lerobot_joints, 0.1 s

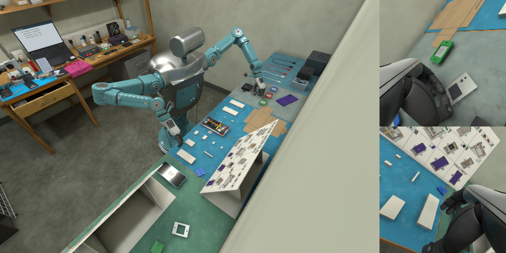R joints 9 107 12 136 72 -58 60, 473 -325 96, 0 0 -100, 100 0 0, 75, tips 15 2 124, 21 91 125, 4 92 125. L joints 35 111 -46 116 95 -22 6, 451 478 -4, -2 0 -100, -99 16 2, 0, tips 18 -36 106, 19 -57 107, 7 -44 74. Torso joints 146. Base. Camera 999 -622 846, -54 41 -73, 63 78 -2
{"right_j1.pos": 8.5, "right_j2.pos": 106.9, "right_j3.pos": 12.2, "right_j4.pos": 136.3, "right_j5.pos": 72.4, "right_j6.pos": -58.0, "right_j7.pos": 59.7, "right_grip.pos": 78, "right_thumb_x.pos": 14.8, "right_thumb_y.pos": 2.0, "right_thumb_z.pos": 124.2, "right_index_x.pos": 21.2, "right_index_y.pos": 91.4, "right_index_z.pos": 125.4, "right_middle_x.pos": 4.1, "right_middle_y.pos": 91.6, "right_middle_z.pos": 125.1, "left_j1.pos": 35.2, "left_j2.pos": 111.4, "left_j3.pos": -45.9, "left_j4.pos": 116.0, "left_j5.pos": 94.8, "left_j6.pos": -22.4, "left_j7.pos": 5.7, "left_grip.pos": 0, "left_thumb_x.pos": 17.6, "left_thumb_y.pos": -36.2, "left_thumb_z.pos": 106.5, "left_index_x.pos": 18.7, "left_index_y.pos": -57.0, "left_index_z.pos": 107.4, "left_middle_x.pos": 6.5, "left_middle_y.pos": -43.8, "left_middle_z.pos": 74.3, "t1.pos": 146.4, "forward.pos": 0.0, "left.pos": 0.0, "turn_left.pos": 0.0}

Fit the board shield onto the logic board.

{"right_j1.pos": 8.3, "right_j2.pos": 107.0, "right_j3.pos": 12.3, "right_j4.pos": 136.3, "right_j5.pos": 72.4, "right_j6.pos": -57.9, "right_j7.pos": 59.8, "right_grip.pos": 78, "right_thumb_x.pos": 14.8, "right_thumb_y.pos": 2.0, "right_thumb_z.pos": 124.2, "right_index_x.pos": 21.2, "right_index_y.pos": 91.6, "right_index_z.pos": 125.3, "right_middle_x.pos": 4.2, "right_middle_y.pos": 91.1, "right_middle_z.pos": 125.1, "left_j1.pos": 32.9, "left_j2.pos": 111.2, "left_j3.pos": -43.4, "left_j4.pos": 117.3, "left_j5.pos": 90.3, "left_j6.pos": -22.6, "left_j7.pos": 11.1, "left_grip.pos": 0, "left_thumb_x.pos": 17.0, "left_thumb_y.pos": -36.3, "left_thumb_z.pos": 106.6, "left_index_x.pos": 18.2, "left_index_y.pos": -58.2, "left_index_z.pos": 108.1, "left_middle_x.pos": 6.5, "left_middle_y.pos": -43.8, "left_middle_z.pos": 74.8, "t1.pos": 146.5, "forward.pos": 0.0, "left.pos": 0.0, "turn_left.pos": 0.0}
